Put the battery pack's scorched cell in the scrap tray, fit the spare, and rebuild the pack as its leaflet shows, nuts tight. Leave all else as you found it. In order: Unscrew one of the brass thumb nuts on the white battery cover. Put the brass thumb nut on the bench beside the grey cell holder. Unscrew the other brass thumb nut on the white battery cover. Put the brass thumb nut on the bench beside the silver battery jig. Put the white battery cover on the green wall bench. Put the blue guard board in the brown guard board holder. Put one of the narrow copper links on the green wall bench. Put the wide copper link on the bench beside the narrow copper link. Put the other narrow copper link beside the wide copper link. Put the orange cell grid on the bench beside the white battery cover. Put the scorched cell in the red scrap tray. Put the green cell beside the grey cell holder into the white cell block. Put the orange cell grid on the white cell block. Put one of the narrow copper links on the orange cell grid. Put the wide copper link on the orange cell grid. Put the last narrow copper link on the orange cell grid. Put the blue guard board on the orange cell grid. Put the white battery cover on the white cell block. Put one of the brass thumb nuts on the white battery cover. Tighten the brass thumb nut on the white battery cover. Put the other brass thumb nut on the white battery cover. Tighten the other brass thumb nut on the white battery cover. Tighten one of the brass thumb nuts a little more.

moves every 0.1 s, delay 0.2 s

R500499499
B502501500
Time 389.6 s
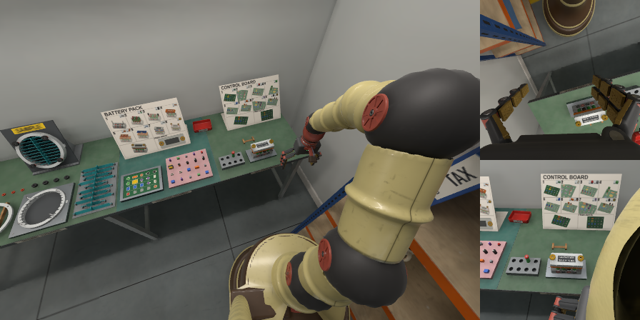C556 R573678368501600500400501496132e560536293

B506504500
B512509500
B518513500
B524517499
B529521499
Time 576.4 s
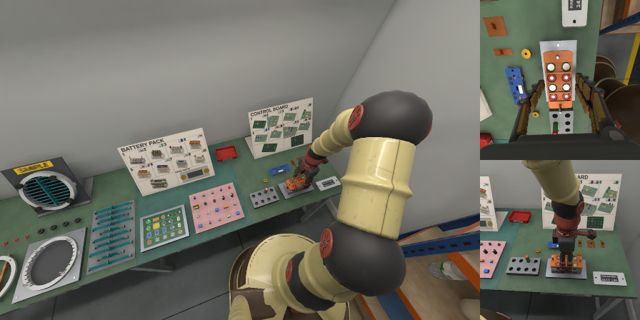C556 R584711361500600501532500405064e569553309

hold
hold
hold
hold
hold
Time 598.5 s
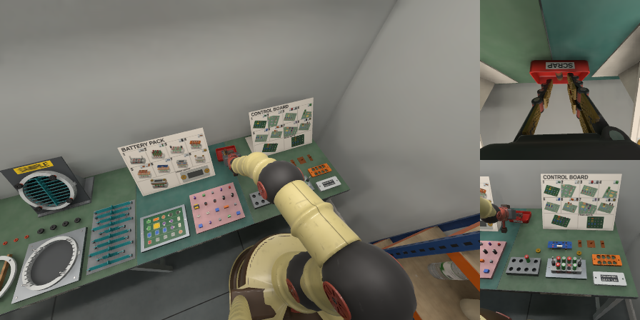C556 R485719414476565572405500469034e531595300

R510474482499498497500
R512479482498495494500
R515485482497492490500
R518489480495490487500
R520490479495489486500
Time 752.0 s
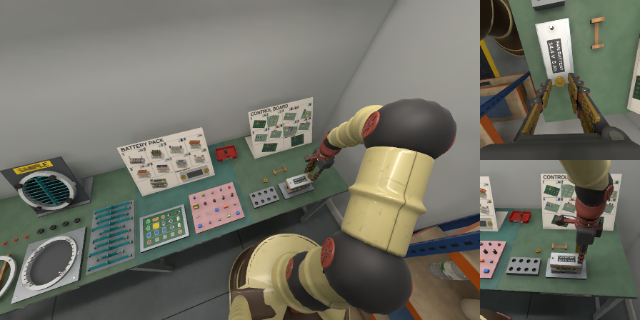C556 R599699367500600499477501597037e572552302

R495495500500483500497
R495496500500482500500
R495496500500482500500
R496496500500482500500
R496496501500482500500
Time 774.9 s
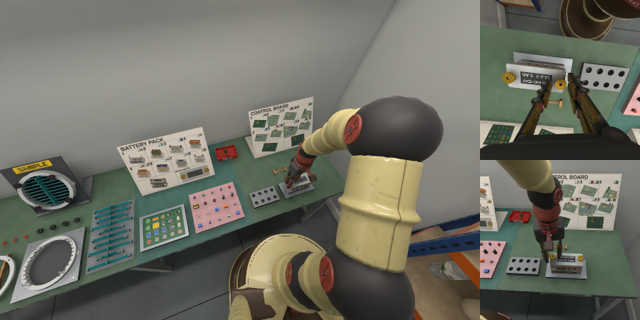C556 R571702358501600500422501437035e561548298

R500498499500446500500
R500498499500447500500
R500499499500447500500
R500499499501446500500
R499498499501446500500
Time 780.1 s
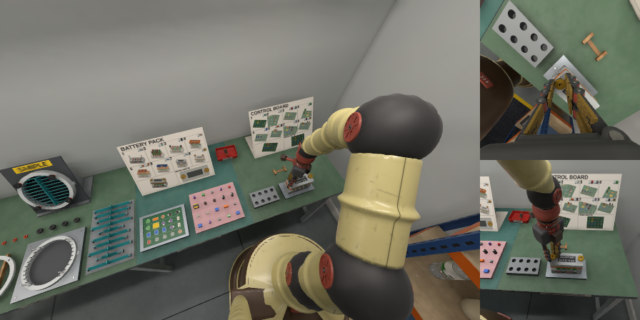C556 R572702357499600499556501583023e561548299

R501499499500553500500
R501499499500545500500
R501499499500534500500
R501498499500520500500
R500498499500509500500
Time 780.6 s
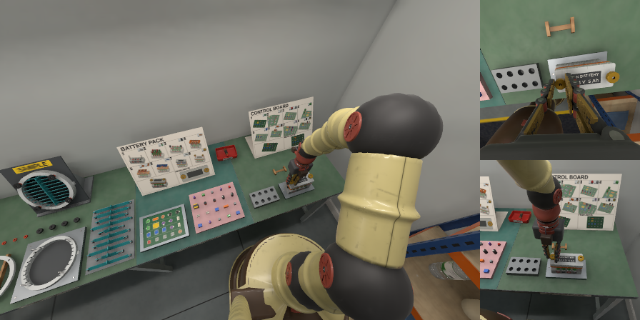C556 R572702357499600501599501510023e561548299

hold
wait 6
R499498499500500500514
R499498499500500500512
hold
hold
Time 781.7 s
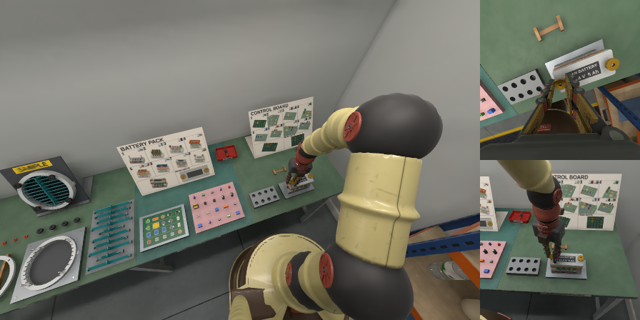C556 R571703357499600501600501498023e560548298

hold
hold
hold
hold
hold
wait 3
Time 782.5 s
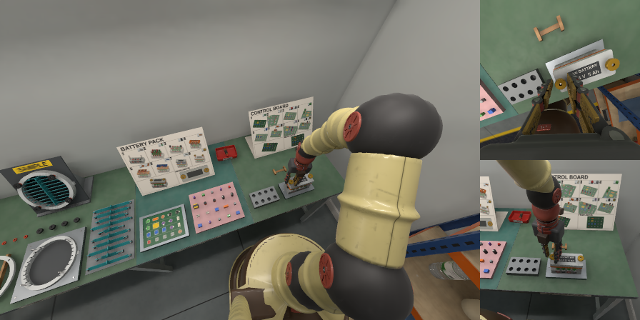C556 R571702357499600501600501498035e561548298

R501499499500493500500
R500498499500482500500
R500498499500469500500
R500498498500457500500
R500499498500449500500
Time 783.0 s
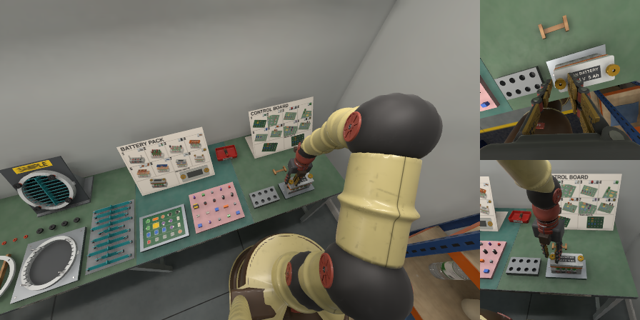C556 R571702357499600500598501521035e560547298

R500499499500446500500
R500499499500446500500
R501498499500446500500
R501498499500446500500
R501498499500446500500
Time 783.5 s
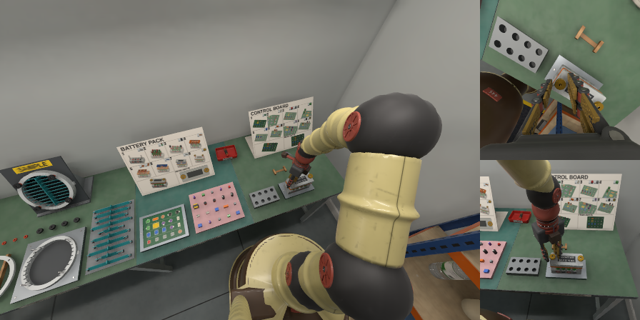C556 R572702358499600499542501591035e560547299

R500499499500446500500
R500499499500446500500
R501499498500446500500
R501498498500446500500
R501498499500446500500
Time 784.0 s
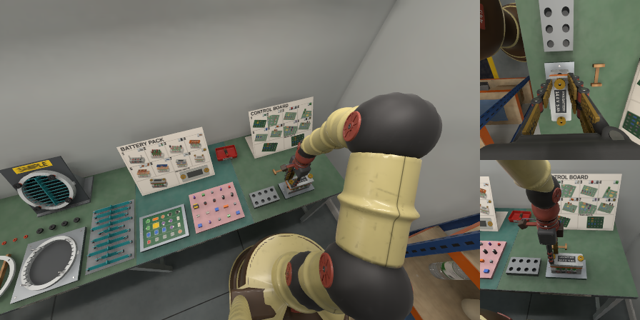C556 R572702358500600499451501587035e560547299

R500499499500446500500
R500499499500446500500
R501499499500446500500
R501498499500446500500
R501499499500446500500
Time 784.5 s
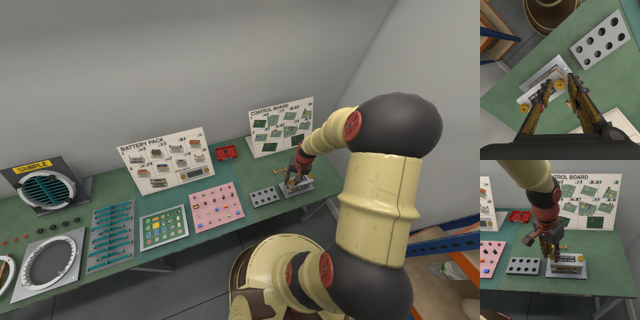C556 R571702358501600500401501511035e561547298

R500498499500446500500
R500499500500446500500
R500498500500446500500
R500499500500446500500
R500499499500446500500
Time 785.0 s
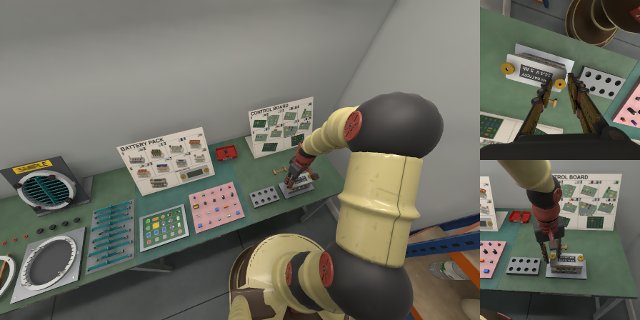C556 R571702358501600500434501425035e561547299

R500499499500446500500
R500498499500446500500
R500498500500446500500
R500499499500446500500
R500499499501446500500
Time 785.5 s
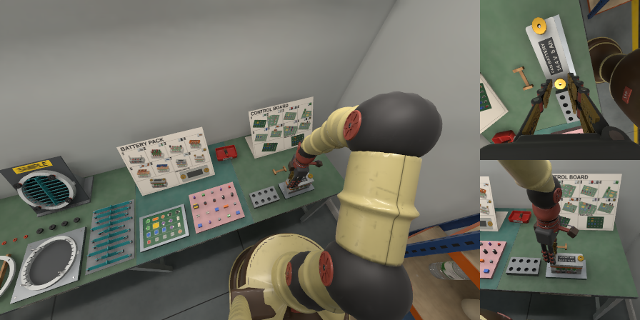C556 R571702357500600500522500403035e561547299

R500498499501451500500
R500498499500460500500
R500498499500473500500
R500499499500487500500
R501498499500496500500
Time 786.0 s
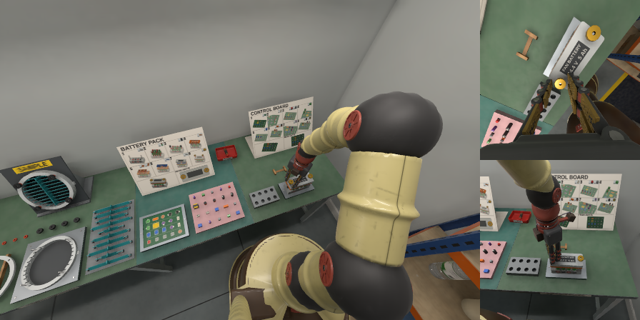C556 R571702357500600501584501445035e560547299

hold
hold
R500499499
hold
hold
hold
R500498499500500500480
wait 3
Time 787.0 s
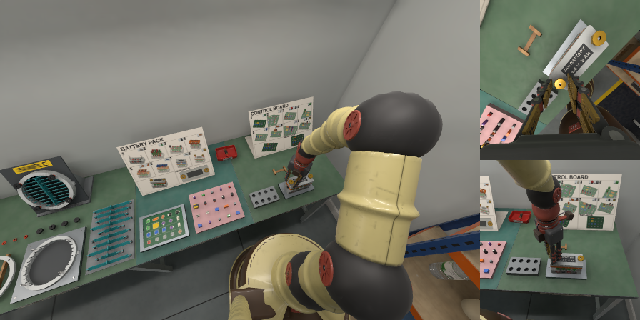C556 R571702357500600500585500448035e560547299

hold
hold
hold
hold
hold
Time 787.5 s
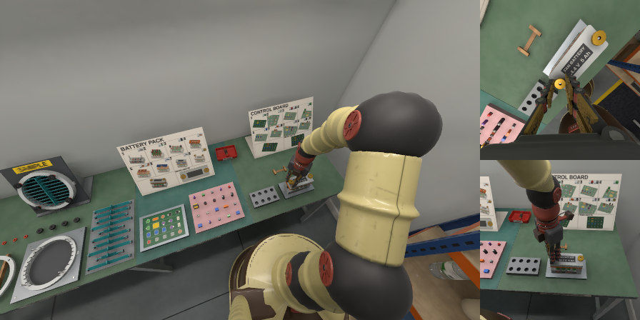C556 R571702357500600500585500448024e560547299

hold
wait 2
R500499499500511500500
R500499499501525500500
R501499499501539500500
R501499499500548500500
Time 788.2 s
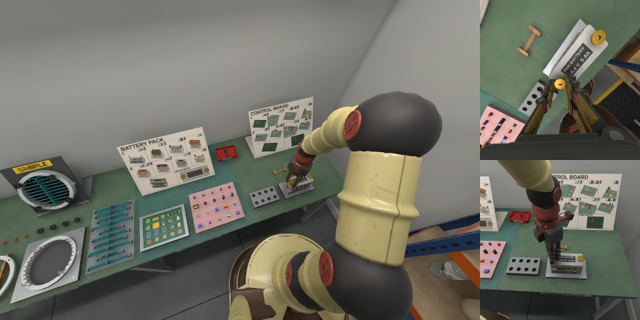C556 R571702357500600500580500440023e560547299

R501500499500553500500
R501500499500554500500
R501500499500554500500
R501499499500554500500
R501500499500554500500
